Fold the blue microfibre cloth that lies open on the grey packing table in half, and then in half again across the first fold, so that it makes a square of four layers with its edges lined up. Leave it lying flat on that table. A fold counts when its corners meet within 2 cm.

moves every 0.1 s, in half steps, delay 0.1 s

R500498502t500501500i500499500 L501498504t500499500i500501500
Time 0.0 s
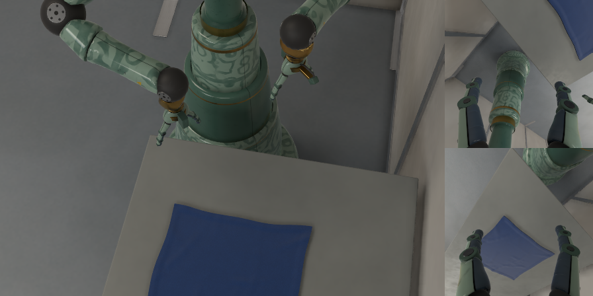C559 R470817451500600500583500555083t500451596i500549597e418755481 L530797465500600500416500445083t500550596i500451597e558764521

R513496493500516500500t500509500i500488500 L511498502500516500500t500490500i500512500
R532496477500542500500t500512500 L524496499500542500500t500488500
R546494467500558500500t500511499i500490499 L534492497500558500500t500489500i500511500
R550490465498566500500t500508499i500490499 L538488496500564500500t500492499i500510499
R549486463498568500500t500507500i500489500 L538486496498566500500t500494500i500511500
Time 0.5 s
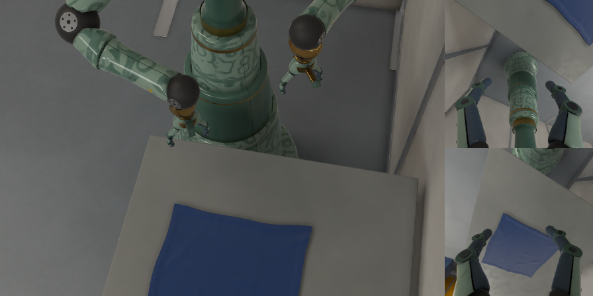C559 R477816445500600500596500526062t500463596i500536597e424760480 L535796464500600500404500474063t500537597i500463597e562762521

R547484463500566500500t500506500i500489500 L536482496498568500500t500495500i500511500
R546482465500566500500t500505500i500495500 L534478497500568500500t500495500i500505500
R544478468498566500500t500505500i500496500 L534476497500566500500t500494500i500505500
R544476468500566500500t500504500i500499500 L534474497500566500500t500493500
R544476468500568500500t500505500i500484497 L534472497500568500500i500515497e525464494
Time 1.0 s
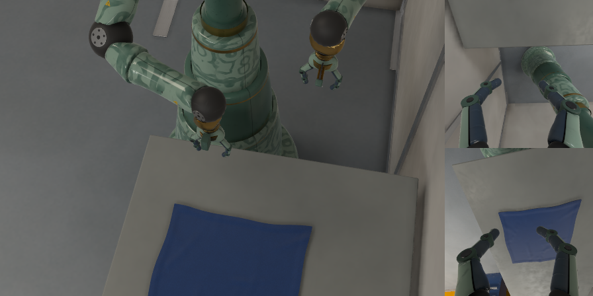C559 R488812436500600500596500471044t500471596i500526597e439767476 L544791463500600500404500529044t500529596i500474597e569755521

R542474468498568500500t500501500i500498500 L532468497500568500500t500499500i500501500
R542472468498566500500t500509499i500488498 L533466499500566500500t500499500
R541470471500566498500t500501500i500506501 L531466499500566500500
R539470471500566498500 L532466497500568500500
R539470471500566500500 L530464497500568500500
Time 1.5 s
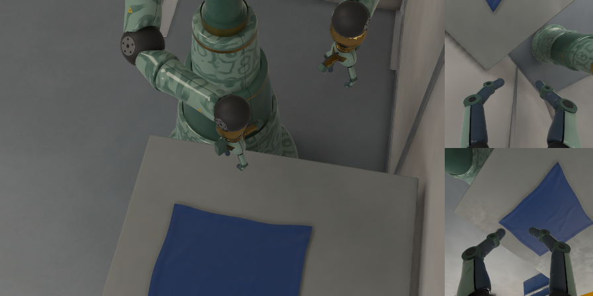C559 R500805426500600500556500417029t500478596i500518596e455768472 L553783461500600500444500583037t500525597i500477597e575747520

R539468471498566500500t500499500 L530462497500566500500
R539462473498566500500 L530458497500566500500
R541456471500566500500 L530450497500566500500
R537456473500558500500 L528448498500558500500
R530458479500548500500 L522450499500548500500
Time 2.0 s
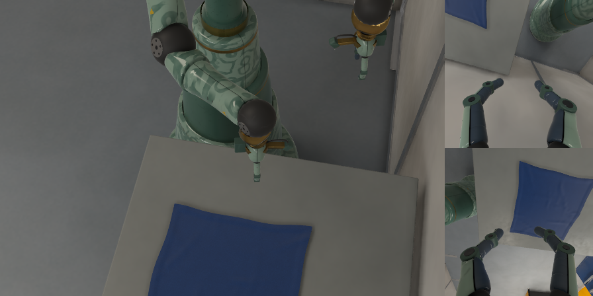C559 R510797418500600500504500400036t500476596i500523597e471762467 L561773459500600500496500600037t500524597i500477597e579739520

R520468487498532500500 L515464501500532500500
R507484496 L505482503500514500500
hold
hold
hold
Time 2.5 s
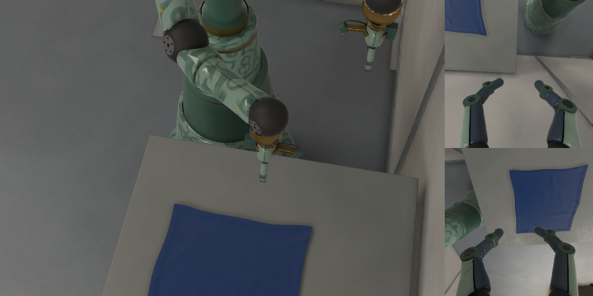C559 R515790414500600500480500402036t500476596i500523597e477757465 L564765459500600500521500598037t500524597i500477597e580734520

hold
hold
R497496507 L497498505
hold
L499498504
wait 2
L499500504
R499504504 L499504504
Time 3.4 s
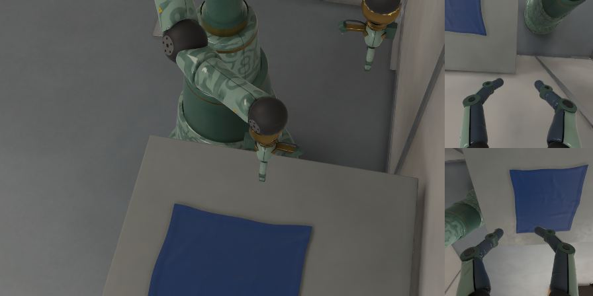C559 R514790414500600500480500402036t500476596i500523597e477757465 L564765459500600500520500598037t500524597i500477597e580734520

R499512504e508510500 L499512504e497516497
R499522504e510524500 L500522502e495532495
R500530502e510534498 L500532502e495544495
R500538502e508540498 L498538502e495550495
R499546504e506544499 L499546504e495554497
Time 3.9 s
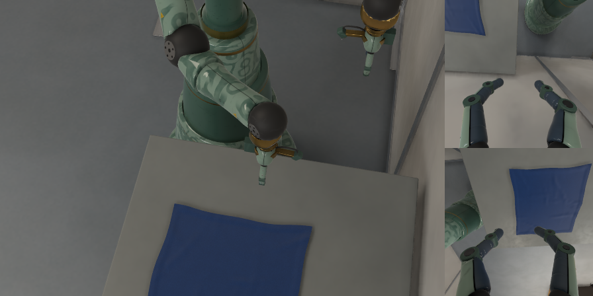C559 R514794414500600500480500402036t500476596i500523597e477763465 L564769459500600500520500598037t500524597i500477597e580740519

R499554504e506544501 L499554504e495556497
R499548504e508542500 L499548504e495552497
R499542504e508540498 L498540502e497546495
R498538502e505540497 L500540502e497544497
R498540502e505540497 L501542504e497548497
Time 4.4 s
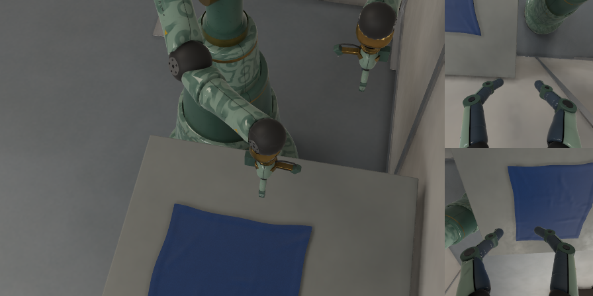C559 R515807414500600500480500402036t500476596i500523597e478775466 L564782459500600500520500598037t500524597i500477597e579755519

R498538502e505540497 L499540504e497546497
R499540504e506540499 L498540502e497544495
R499538504e506540499 L498538502e497544495
R499538504e505538497 L499536504e499544494
R498536502e505538497 L499536504e499542496
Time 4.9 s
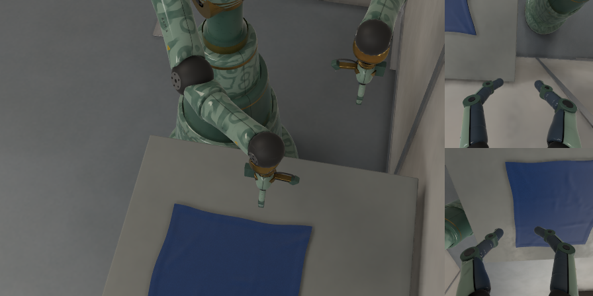C559 R514820414500600500480500402036t500476596i500523597e478787466 L564795459500600500520500598037t500524597i500477597e579767519

R498536502e505538497 L500536502e499542494
R499538504e505540497 L500540502e499544494
R499538504e505540497 L498540502e499544496
R498536502e505538497 L498538502e499542496
R498534502e507538496 L498534502e499542494
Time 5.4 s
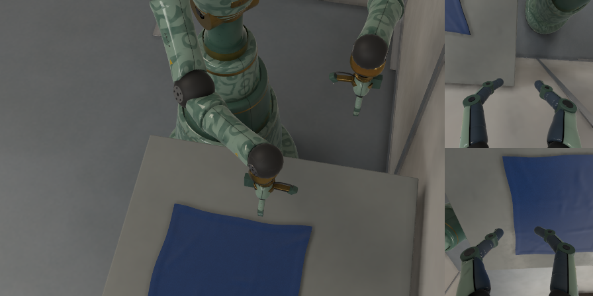C559 R514829414500600500480500402036t500476596i500523597e478799466 L564805459500600500520500598037t500524597i500477597e579779518

R500536502502500500500e505540497 L499536504e499544496
R501542504e505542497 L499542504e499548496
R498540502e503544497 L500542502e499546496
R498538502e503544497 L498540502e499546494
R498540502e505544497 L498540502e499548494
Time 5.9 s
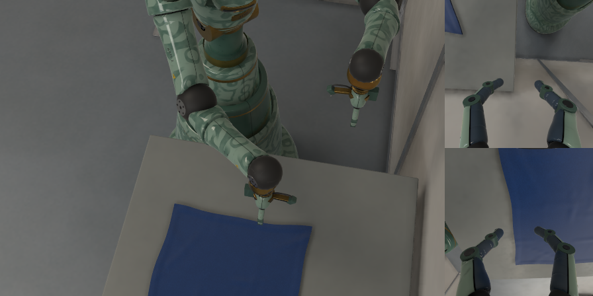C559 R514840414500600501480501402036t500476596i500523597e479811465 L564815459500600500520500598037t500524597i500477597e580792518

R499542504e506546499 L498540502e499548494
R499540504e506546499 L501540504e499548494
R498534502e505544497 L501536504e501546494
R500526502e505542495 L498528502e500542492
R500516502e505528497 L498516502e498530492
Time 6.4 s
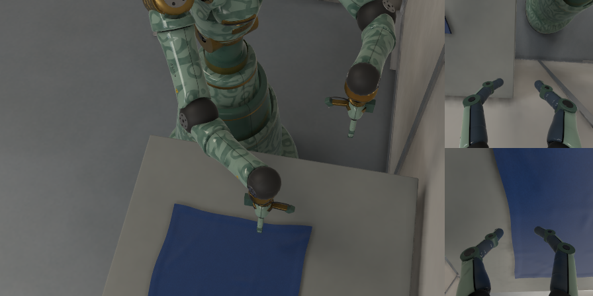C559 R514851415500600501480501402036t500476596i500523597e480824465 L564827459500600500520500598037t500524597i500477597e580805517

R498508502498500500500e506512499 L498506502e497516495
R498500502
hold
hold
R502502500
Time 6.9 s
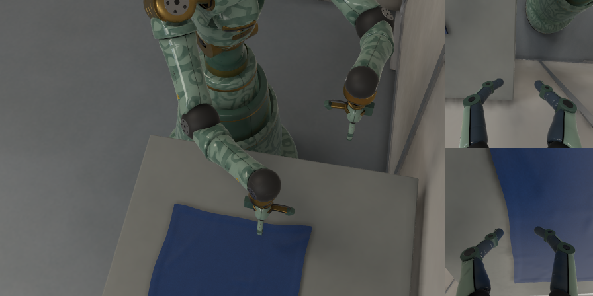C559 R514854414500600500480500402036t500476596i500523597e480828465 L564829459500600500520500598037t500524597i500477597e580809516

R509510486
R516518472500502498500
R516526472
R512532481
R506532490500500500500
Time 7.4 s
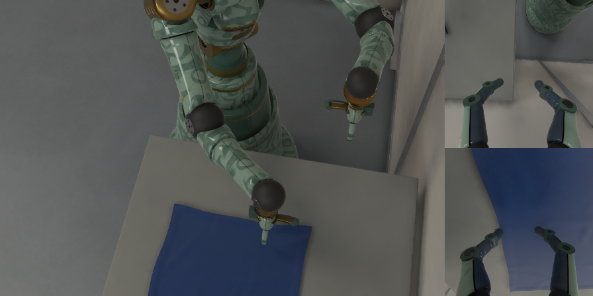C559 R517858409500600500479500402036t500476596i500524597e483824463 L564830459500600500520500598037t500524597i500477597e580809516

R500526500
R501514512500496500500
R502504526500492500500
R503500540500488500500
R502498549500486500500
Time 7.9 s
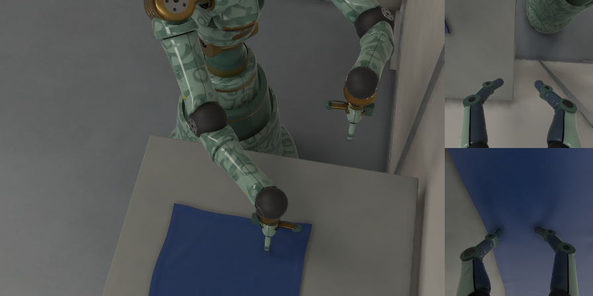C559 R518864409500600500481500402036t500476596i500524597e484825464 L564830459500600500520500598037t500524597i500477597e580809516

R504498554500486500500
R504500556500486500500
R506500554500486500500
R505498550500486500500
R503498542500488500500t500499501
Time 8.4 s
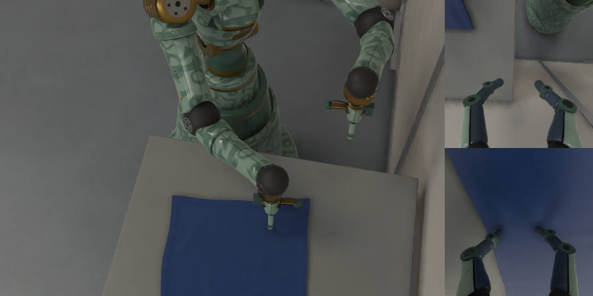C559 R520864423500600500495500400037t500476596i500524597e480834471 L564830459500600500520500598037t500524597i500477597e580809516

R501496533500490500500i500499500
R500488520
R498476509
R488454503e468478464 L491498498500498500500
R470440504t500501499e425458437 L482500492500496500500e494490489
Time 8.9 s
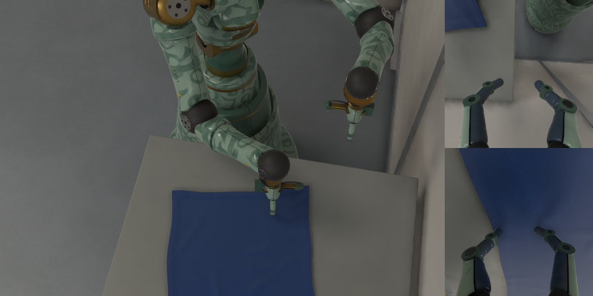C559 R520862430500600500502500400037t500475597i500524597e479837475 L564830459500600500520500598037t500524597i500477597e580809516

R433444511e393456444 L465510481500492500500e487482480
R406456519e380460467 L452520470500488500500e479480472
R392470522e369458484 L445534463500486500500e470482466
R386480521e364444495 L443548463498486500500e460494466
R386490521e364428507 L443556463498488500500
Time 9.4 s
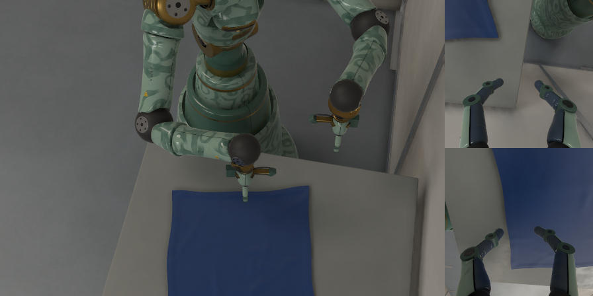C559 R502849433500600499501499400036t500476596i500523597e450827464 L555834453500600501512499599037t500524597i500477597e576805511

R390500522e378424521 L443558465500488500500
R404514519e402434530 L450556470500488500500
R419522516 L460552474500490500500
R435526512 L469544480498492500500
R451524511 L475534487498494500500
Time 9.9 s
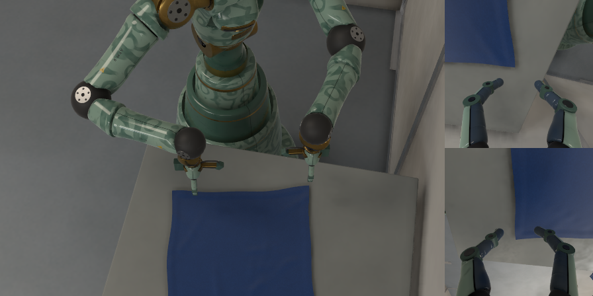C559 R475851438500600500501500400036t500476596i500523597e420809470 L541849443500600501501499600037t500524597i500477597e561808503

R471514506 L486520493
R489504505 L496506499500498500500
L498500502
hold
hold
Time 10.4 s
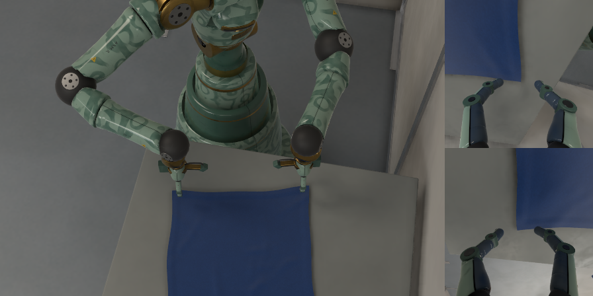C559 R468855439500600500501500400036t500476596i500523597e415802472 L537855441500600500498500600037t500524597i500477597e556809501

hold
hold
hold
R498498502 L503496503
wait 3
R500516500 L502516500
R500532498 L505534497500502500500
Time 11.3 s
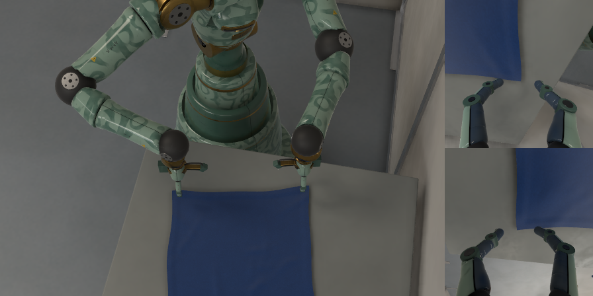C559 R468855439500600500501500400036t500476596i500523597e415802472 L537855441500600500498500600037t500524597i500477597e556809501

R500538498 L503538497
R500534500 L502536502
R500528500 L503528503
R500520502 L501520504498500500500
R500510502 L499510504
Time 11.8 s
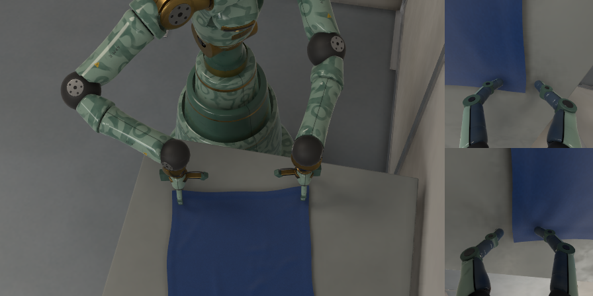C559 R468864438500600500501500400036t500476596i500523597e417808473 L538864439500600500498500600037t500524597i500477597e552811501

Ri500501500
R499504504502500502500i500501501
hold
Ri500501502
Rt500505501i500496502 Lt500495500i500504502
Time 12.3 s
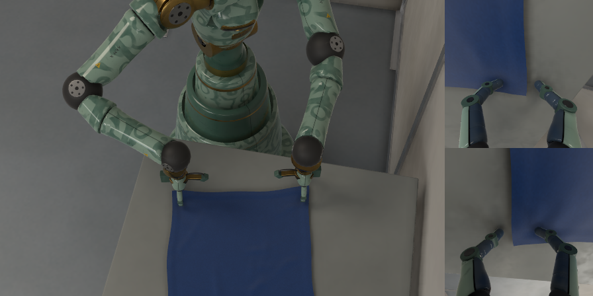C559 R468865438500600500502500400036t500476596i500524595e417809473 L538865439500600499499501600037t500524597i500477596e551812501

Rt500505500i500496501 Li500504501
Rt500505500i500496501 Lt500495500i500504501
R501504504502500500500t500505500i500495501 Lt500495500i500504501
Rt500505500 Lt500494500i500504501
Rt500505500 Lt500494500
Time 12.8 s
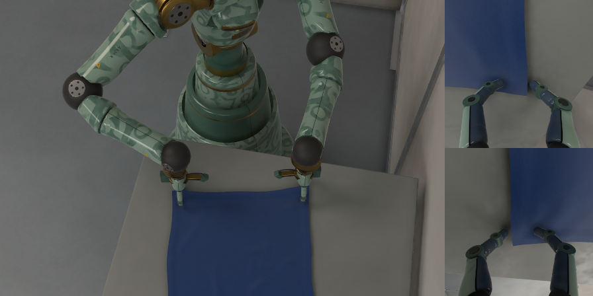C559 R468865437500600499502499400028t500483596i500522596e417809473 L538864439500600499499501600029t500517597i500478596e551812501

Rt500505500i500501501 Lt500494500i500499501
Rt500505500 Lt500494500
Rt500505500 Lt500494500
R499504504t500505500 Lt500494500
Rt500505500 Lt500494500
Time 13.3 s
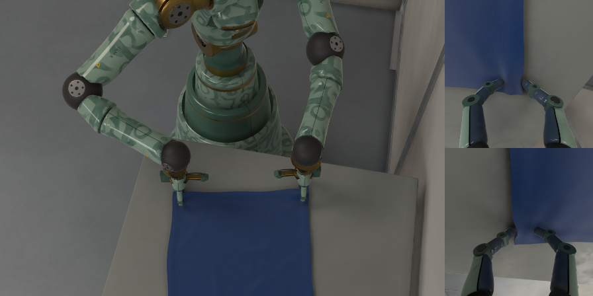C559 R468865438500600499502499400021t500491596i500523596e417809473 L538864439500600499499501600020t500508597i500478596e551812501

Rt500505500 Lt500494500
Rt500505500 Lt500494500
Rt500505500 Lt500494500
Rt500505500 Lt500494497i500508500
Rt500505500 Lt500484489i500527491
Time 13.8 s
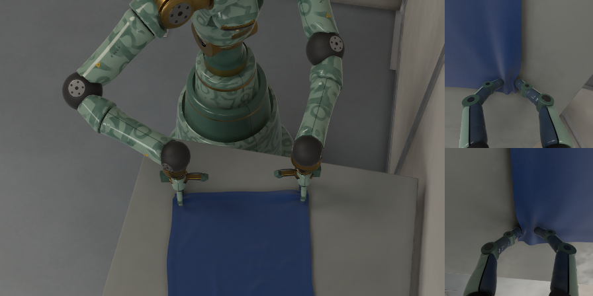C559 R468865438500600500502500400015t500497597i500523596e417809473 L538864439500600499499501600013t500501597i500477596e551812501

Rt500511493i500482496 Lt500477478i500539477
Rt500520484i500466485 Lt500478478i500539473
R501500506t500524475i500459472 L501498506
R502478510t500522478i500462474 L502478510t500478479
R504452518502502500500 L505454515502502500500
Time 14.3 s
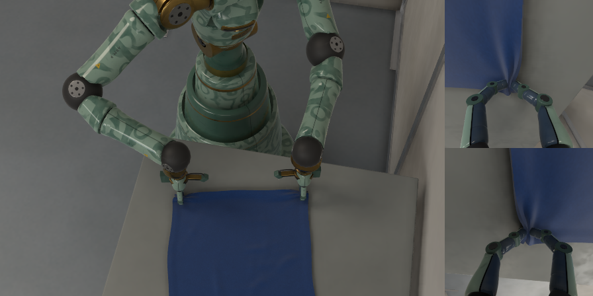C559 R468864438500600500502500400001t500504594i500517594e417809473 L538864439500600500499500600001t500496594i500484594e551812501

R509426531504504501500 L512428526504504501500
R514412546504504501500t500523478 L516412535504504501500t500477478
R519412559504504501500 L520410545506506499500
R521416567506506501500 L522414553506506499500e557474518
R521420569506506499500 L524418554504506501500e562460519
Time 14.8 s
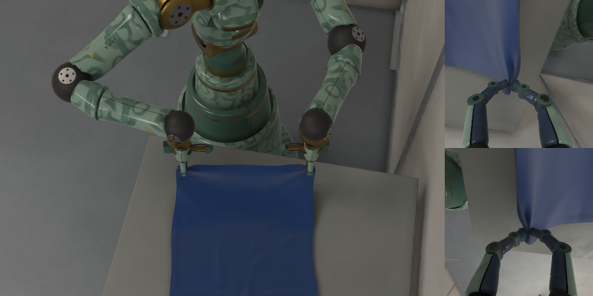C559 R471847447500600503499503400001t500504594i500516594e414798472 L541847446500600503502497600001t500496594i500484595e563809504

R521422569504506499500t500523477 L524422554504506501500e560446520
R518428566504506499500 L521430551504506499500e551440517
R516442554504506499500 L517444541504504499500e540442516
R508472510e513514487 L511472504e510456500
R501500467500502500500e510508492 L502498465500502500500e476478477
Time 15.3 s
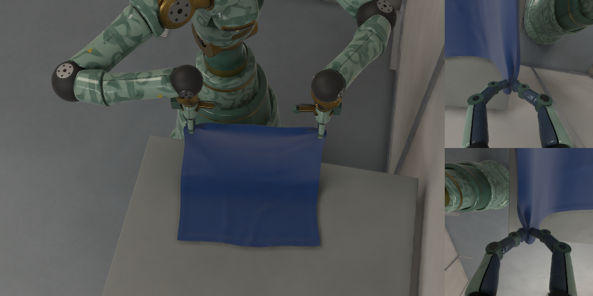C559 R477827463501600507493507400001t500504594i500516594e415795470 L547827459501600507507493600001t500496594i500484595e578796510

R494516446e507512494 L496516446498502500500e458494466
R495522448498500500500e507520496 L495522448
R497516468 L497514468
R497506488 L499504488
hold
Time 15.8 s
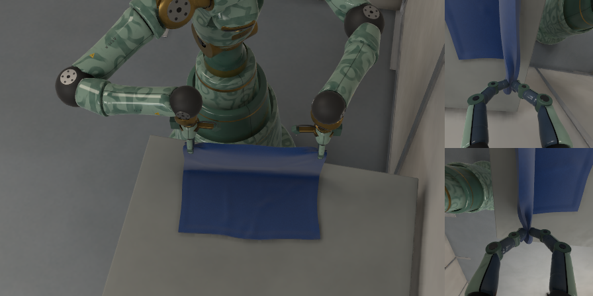C559 R476830452501600506493506400001t500504594i500516594e416797469 L546830448500600506508494599001t500496594i500484595e571793504

hold
hold
hold
hold
L501500504
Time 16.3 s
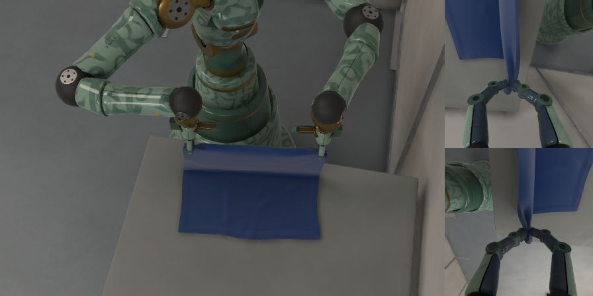C559 R476831452501600506493506400001t500504594i500516595e416797469 L546830447500600506508494599001t500496594i500484595e570793503

hold
hold
hold
hold
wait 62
R497512497498504500500 L496512493485502499500
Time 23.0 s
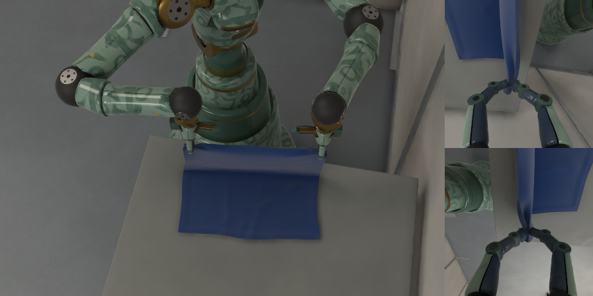C559 R476831452501600506493506400001t500504594i500516595e416797469 L547831447500600506508494599001t500496594i500484595e570793503

R495526489496506501500 L494528483473504498500
R493536479494506501500 L494538473468506495500
R493540469 L494540464468504495500
R494546454496502501500 L492546453469504497500
R495552442 L494552444471502498500
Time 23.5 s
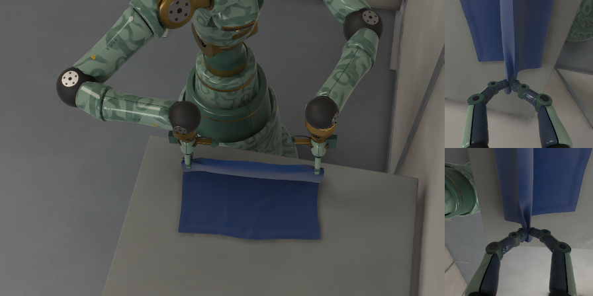C559 R474839445500600503489503401001t500504594i500516595e416799469 L545839439503598482512518598001t500496594i500484595e571797505

R495556442496500501500 L496554446475502497500
R495558450 L496554452479502498500i500537472
R495554460496500501500 L496548462483502498500
R495548468 L497540470485500497500
R497538478 L500532480487500499500
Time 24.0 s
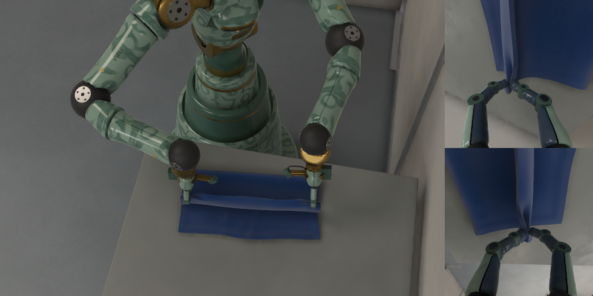C559 R473855431499600501488501401001t500504594i500516595e422809468 L543854425505593463514536592001t500495594i500484595e561805502

R499528486498500498500 L499522486492500500500
R501514494 L499512494
L500502502498500500500
hold
hold
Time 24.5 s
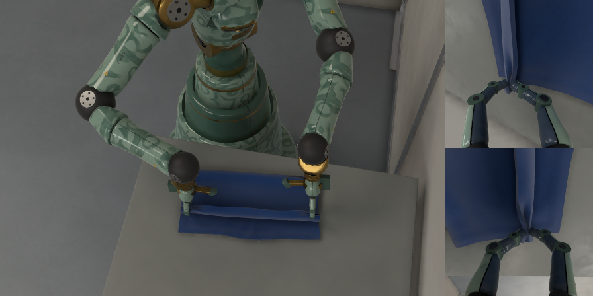C559 R473860428500600500488500401001t500504594i500516595e424813468 L543858422505591459514540590001t500495594i500484595e556807501

hold
R498498502
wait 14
R500498500t500520482i500466478 L500498500t500481482i500535476
R500498498t500504495i500479492 L500498498t500497495i500522491
R500498498t500481502i500500501 L500496498t500519502i500501500
R500498498t500473502i500509502 L500496500t500526502i500491501
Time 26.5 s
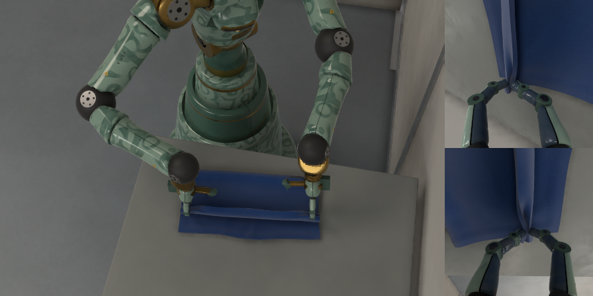C559 R473860428500600500488500401002t500503594i500516595e424813468 L543858421505591459514540590002t500497594i500484596e555807500

R499498496t500472501i500513502 L500498498t500529501i500487501
R499498496t500484500i500510501 L500498498t500517500i500489501
R499498496t500495500i500504500 L500496498t500506500i500496500
R499496496 L500496498
R499496494496500501500 L499498496496502501500t500498500
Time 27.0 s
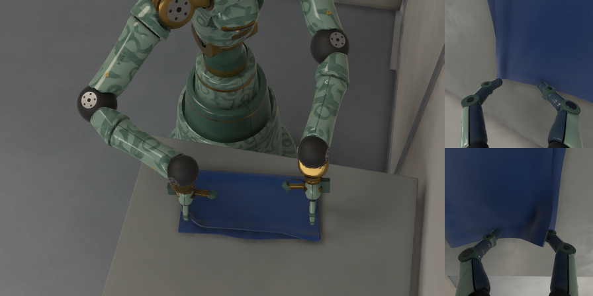C559 R473860426500600500488500401040t500473596i500525597e425813468 L543858420505591458514541590041t500527596i500475597e553806499

R500496490494500501500t500501500 L498498492494502499500t500499500
R499496484490500502500 L499496486490502500500
R498492480486502501500 L498492482486502501500
R498482482486508501500 L499482484487508499500
R499472484488514501500 L497470486490514494500
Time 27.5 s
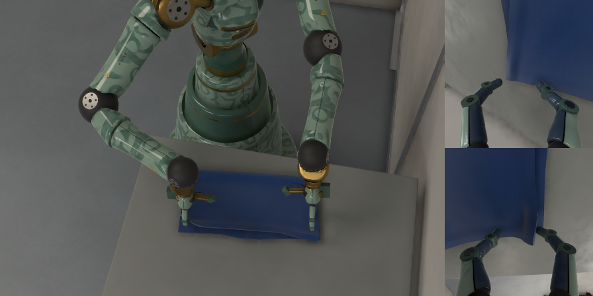C559 R472859422499600493488493401039t500475596i500525597e425813467 L543857415504588452515547587039t500525596i500475596e549806498

R501462485491522498500 L498460492492520490500
R510458488493530495500 L500460498495526487500
R530464489497536497500 L502468508499532484500
R549474491499540494500 L501478516500534482500
R565482496499538494500 L505488521502534481500
